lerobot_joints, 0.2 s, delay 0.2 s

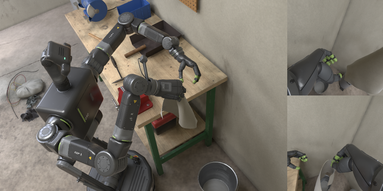R joints 95 14 -49 89 60 -88 67, 520 49 1331, 11 49 -87, 98 9 17, 0, tips 15 39 125, 19 52 126, 5 49 126, -12 47 122, -28 49 110. L joints -56 110 55 101 133 -27 30, 522 247 1174, 6 -82 -57, -100 -7 -1, 44, tips 15 -17 124, 21 -76 125, 4 -76 125, -13 -76 121, -28 -79 109. Torso joints 354. Camera 710 -629 2144, -30 58 -76, 95 28 -16
{"right_j1.pos": 94.9, "right_j2.pos": 13.8, "right_j3.pos": -49.3, "right_j4.pos": 88.7, "right_j5.pos": 59.6, "right_j6.pos": -87.9, "right_j7.pos": 67.4, "right_grip.pos": 0, "right_thumb_x.pos": 15.1, "right_thumb_y.pos": 38.9, "right_thumb_z.pos": 124.8, "right_index_x.pos": 18.7, "right_index_y.pos": 51.7, "right_index_z.pos": 125.7, "right_middle_x.pos": 4.6, "right_middle_y.pos": 49.5, "right_middle_z.pos": 126.3, "right_ring_x.pos": -12.4, "right_ring_y.pos": 46.6, "right_ring_z.pos": 122.0, "right_little_x.pos": -27.9, "right_little_y.pos": 49.3, "right_little_z.pos": 109.6, "left_j1.pos": -55.6, "left_j2.pos": 110.2, "left_j3.pos": 54.6, "left_j4.pos": 101.0, "left_j5.pos": 133.2, "left_j6.pos": -26.5, "left_j7.pos": 29.6, "left_grip.pos": 46, "left_thumb_x.pos": 14.8, "left_thumb_y.pos": -17.0, "left_thumb_z.pos": 124.3, "left_index_x.pos": 20.8, "left_index_y.pos": -76.1, "left_index_z.pos": 125.3, "left_middle_x.pos": 3.9, "left_middle_y.pos": -76.3, "left_middle_z.pos": 125.2, "left_ring_x.pos": -12.7, "left_ring_y.pos": -76.3, "left_ring_z.pos": 121.2, "left_little_x.pos": -27.5, "left_little_y.pos": -78.8, "left_little_z.pos": 108.9, "t1.pos": 353.7}

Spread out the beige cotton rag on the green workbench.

{"right_j1.pos": 94.9, "right_j2.pos": 13.9, "right_j3.pos": -49.3, "right_j4.pos": 88.7, "right_j5.pos": 59.6, "right_j6.pos": -87.9, "right_j7.pos": 67.4, "right_grip.pos": 0, "right_thumb_x.pos": 19.3, "right_thumb_y.pos": 70.6, "right_thumb_z.pos": 109.3, "right_index_x.pos": 19.6, "right_index_y.pos": 33.8, "right_index_z.pos": 117.8, "right_middle_x.pos": 4.9, "right_middle_y.pos": 39.6, "right_middle_z.pos": 120.6, "right_ring_x.pos": -12.4, "right_ring_y.pos": 46.5, "right_ring_z.pos": 122.0, "right_little_x.pos": -27.8, "right_little_y.pos": 49.8, "right_little_z.pos": 109.6, "left_j1.pos": -55.5, "left_j2.pos": 110.2, "left_j3.pos": 54.5, "left_j4.pos": 101.0, "left_j5.pos": 133.3, "left_j6.pos": -26.5, "left_j7.pos": 29.5, "left_grip.pos": 46, "left_thumb_x.pos": 14.7, "left_thumb_y.pos": -17.1, "left_thumb_z.pos": 124.3, "left_index_x.pos": 20.8, "left_index_y.pos": -76.7, "left_index_z.pos": 125.2, "left_middle_x.pos": 4.0, "left_middle_y.pos": -77.1, "left_middle_z.pos": 125.8, "left_ring_x.pos": -12.6, "left_ring_y.pos": -76.4, "left_ring_z.pos": 121.2, "left_little_x.pos": -28.1, "left_little_y.pos": -78.1, "left_little_z.pos": 109.5, "t1.pos": 353.7}
